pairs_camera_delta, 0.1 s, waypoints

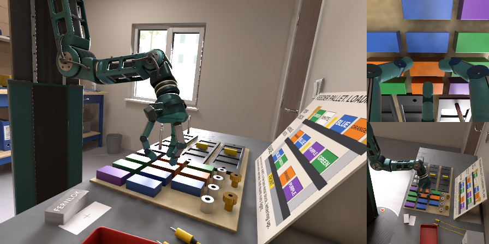R -49 87 495, -10 98 17, -62 -20 76, 45, tips 0 -36 152, 25 14 152, -25 14 152. Base. Camera 235, 10 -98 -17

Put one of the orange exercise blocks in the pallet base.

position x=+0 y=+16 z=+3 grip=+5 thumb thumb_x=+0 thumb_y=+2 thumb_z=+1 index index_x=+4 index_y=+3 index_z=+1 middle middle_x=-4 middle_y=+3 middle_z=+1 | base forward=+0 left=+0 turn_left=+0.0
